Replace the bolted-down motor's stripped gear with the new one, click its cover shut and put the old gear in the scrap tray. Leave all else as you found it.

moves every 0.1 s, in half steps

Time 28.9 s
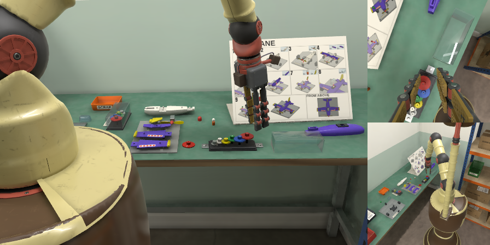C525 R551604483520598508541499409040e494452433

R531490493511518472500
R526492493510516475500
R526492493508514474506
R526494493508514474500
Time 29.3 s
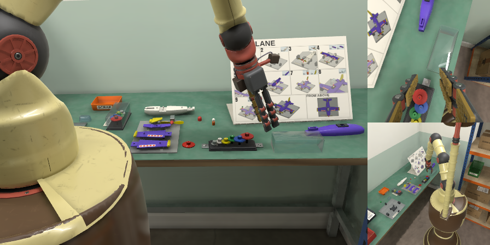C525 R556604482537592511531499405051e491452432

R527492495508516471509
R531494493509518469500
R532496492508520467509
R534498491507520465500
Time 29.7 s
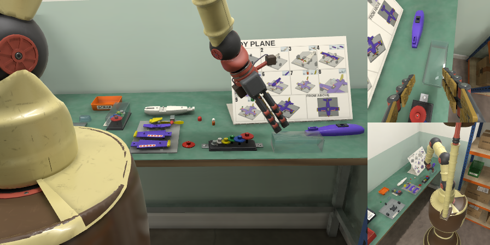C525 R562604480556582510518500402064e485459429

R534498491506520464509
R532498492504520465500
R532496492504520465509
R528496492503518467500
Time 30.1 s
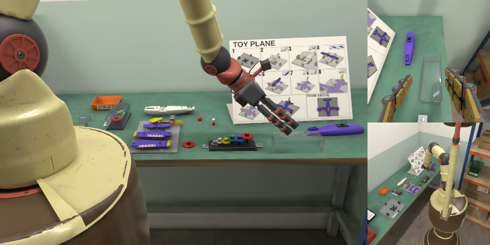C525 R570604479575566503504500400076e481470430

R524496493502514473500
R517496494502510480500
R510498494499506487500
R504496495500504493500
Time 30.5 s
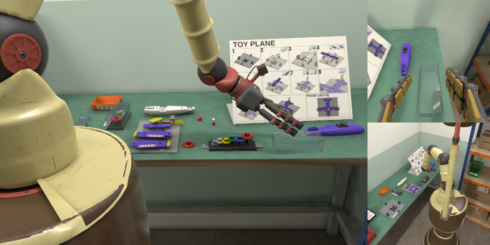C525 R573604478582557498498499400076e481477433

hold
hold
hold
R500502500
R504512500499500498494
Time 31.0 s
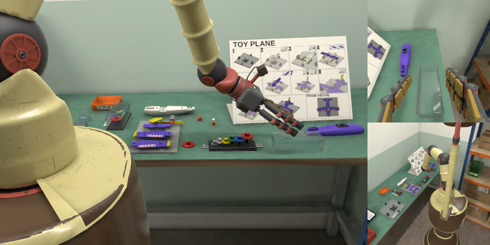C525 R573605478583556498497500400076e481477434

R509528499
R513540499
R513548499500500500504
R512546497
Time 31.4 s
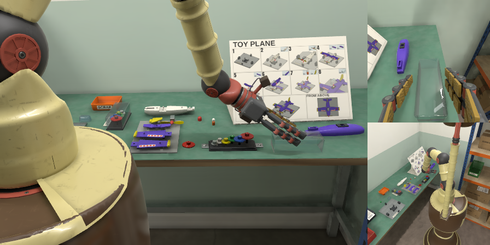C525 R576615478583556497497499400070e484485436

R508534498
R503518498
R501504497
hold
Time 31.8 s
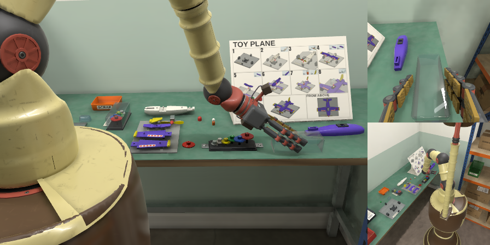C525 R577619478583556497497499400070e486490438

hold
R499496498502500499475
hold
hold
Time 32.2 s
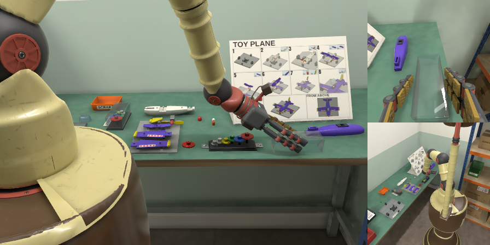C525 R578619478583556497497500400069e486490437

hold
hold
hold
hold
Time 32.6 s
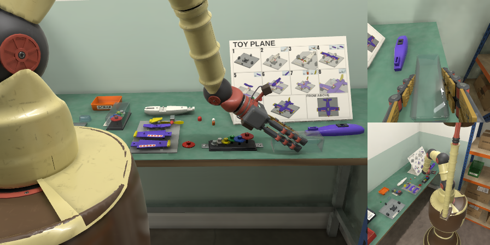C525 R578619478583556497497500400057e486490437

hold
hold
hold
hold
hold
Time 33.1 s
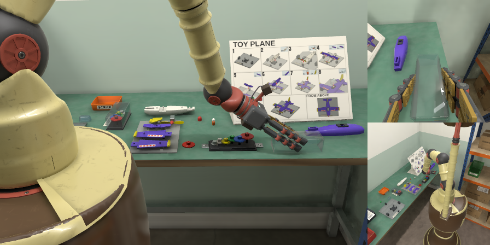C525 R578619478583556497497500400057e486490437

R497488499
R497474499
R499448498
R494430499
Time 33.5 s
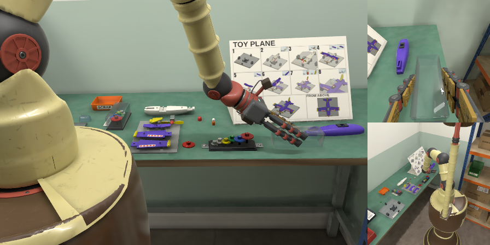C525 R577613478583556498497500400057e485486436

R474422500
R448430504
R420454507
R401482511
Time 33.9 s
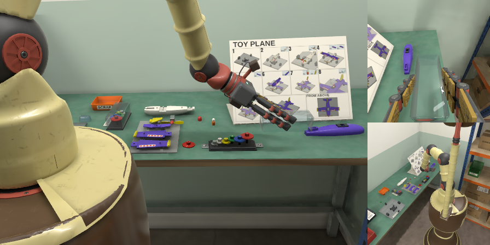C525 R565601479583556498497500400057e478474434

R390498512
R388500513
R387498511
R391500510
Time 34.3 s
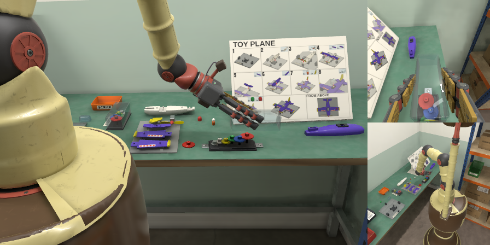C525 R543601482583555498497500400057e466471437

R404506508499500503500
R423512508
R455516504
R479520501
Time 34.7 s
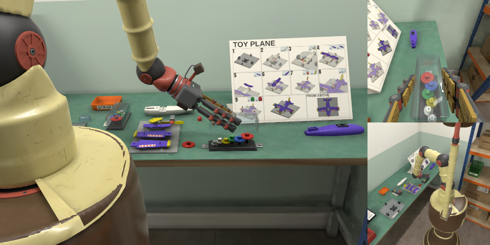C525 R530604483583556497497500400057e457471440

R494514499
hold
R499496498
Re497510499
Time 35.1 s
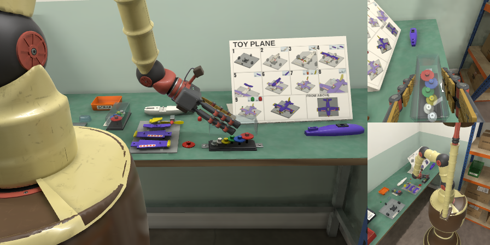C525 R530606483582556497497500400057e457473441

hold
hold
R496508498
R496522498
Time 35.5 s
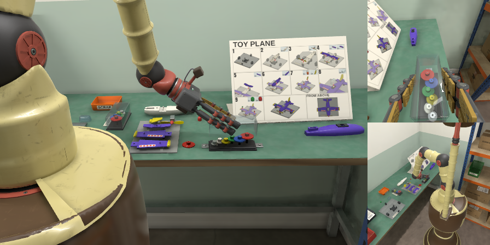C525 R529607483582557497497500400057e457473441

R499538498
R500542500
R498536497
R496522498
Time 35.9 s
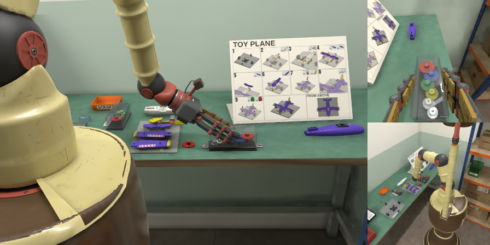C525 R530616483583556497497499400057e458481444

R496514498
R499512498
R498516497
R496514498
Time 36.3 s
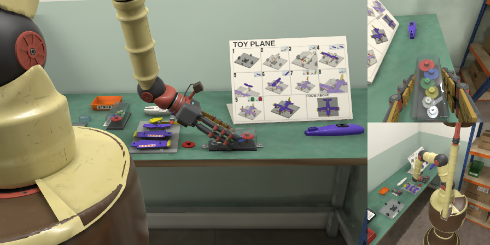C525 R530617484583555497497500400057e459483445

R496516498
hold
hold
R497506499
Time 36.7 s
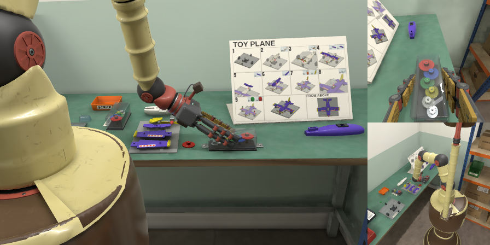C525 R530618483583555497497500400057e459484446

R497498499501500502515
R497496499
hold
hold
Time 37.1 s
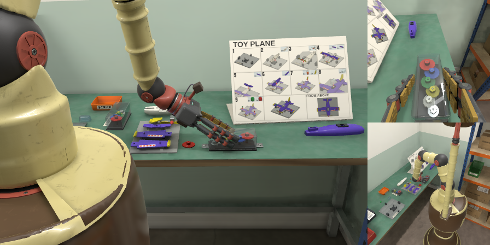C525 R529618484583556498497500400066e458483446

hold
hold
R500494496
R498486497
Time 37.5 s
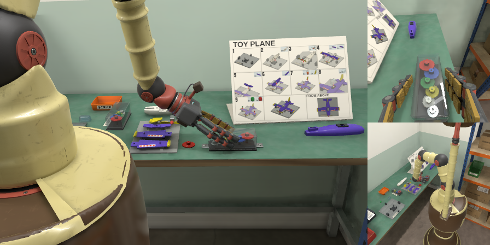C525 R530617484583556498497500400072e458483445

R499470498
R497444499498500501500
R494430499499500506500
R483442499501504516500
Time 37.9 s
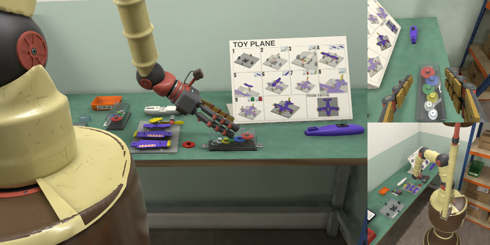C525 R529607484581558498497500400072e457474442

R471470499502508529496
R462486502501508537500
R460492504501508539500
R459494502502508541506
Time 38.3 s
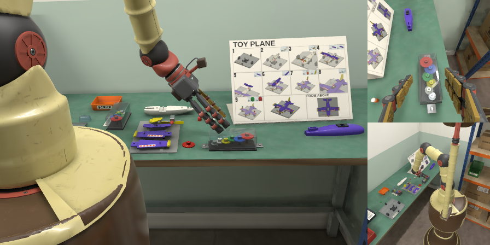C525 R521604484564576494492500400071e458462438

R457496503505508542490
R457500503505508542500
R455504504504508540489
R454508505504508540500
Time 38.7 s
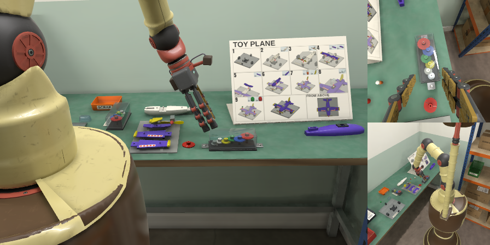C525 R513605485541591494486500401055e461454437

R451510504506508541482
R450512503506510541500
R452512502506510541484
R455510504507508538500
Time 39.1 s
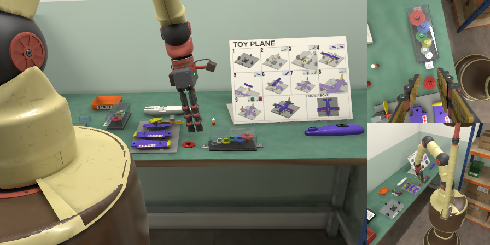C525 R503607487515599497480500402034e467451438

R463508504507506531500
R472504503505504523500
R479504501503504517500
hold
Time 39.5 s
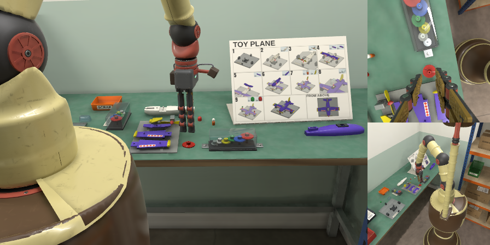C525 R499609488501600499477500403030e470451438

hold
R498496497
hold
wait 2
R498498497
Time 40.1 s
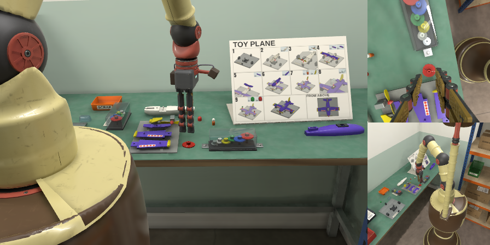C525 R499609488500600500477500403030e471451438

R498500497
hold
hold
hold
R499504498500500500494
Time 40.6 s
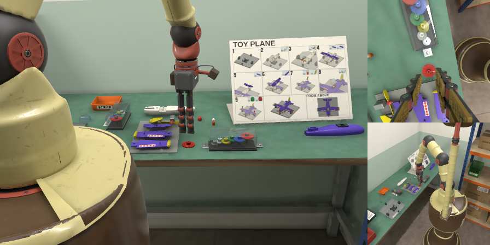C525 R499609487500600500477500403030e471451438

R497514499
R497532499
R496544500502500499504
R497542499
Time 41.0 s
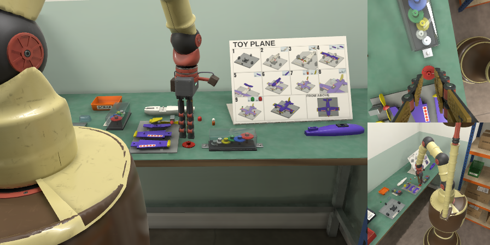C525 R498615488500600499477499403024e472456441

R497532499
R499522498
R498516497
hold
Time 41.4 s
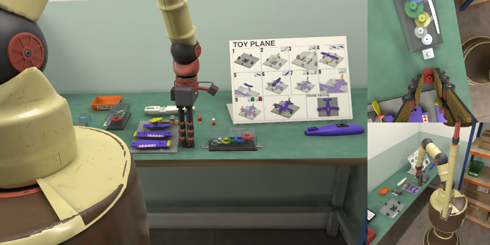C525 R498622488500600500477500403024e474460443

R499498498
R499496498500500500476
hold
hold
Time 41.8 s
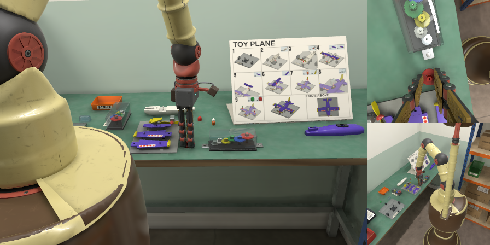C525 R498622488500600500477500403024e474460444

hold
hold
hold
hold
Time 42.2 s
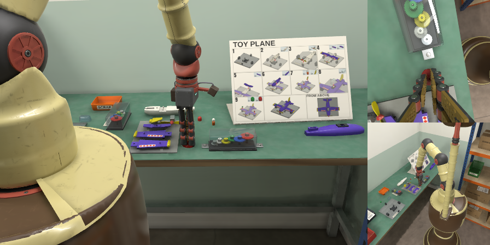C525 R498622488500600500477500403008e474460444

hold
hold
hold
hold
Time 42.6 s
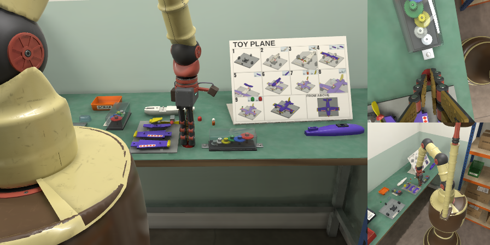C525 R498622488500600500477500403007e474460444

hold
R499486498
R497470499
R497446499
R494428501498500497500
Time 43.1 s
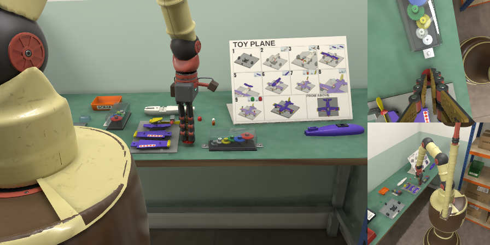C525 R498617488500600500477500403007e472456441

R480426517496500486500
R461436536494500475500
R446454550491500466500
R441466557489500462500
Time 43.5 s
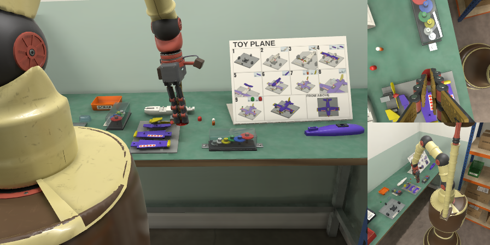C525 R492604494515599497477500403007e460449441

R441474560490500461500
R439476561492498460500
R436480563492498460500
R429484567493500462500
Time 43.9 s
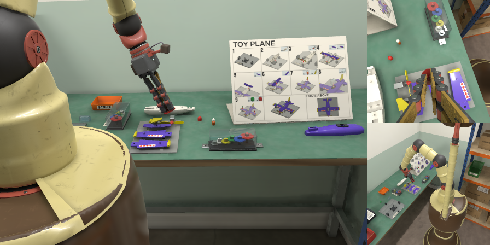C525 R479600507541591490478499403007e443454449

R423490573493500462500
R420494575492500465500
R419496578494500471500
R419498578496500482500
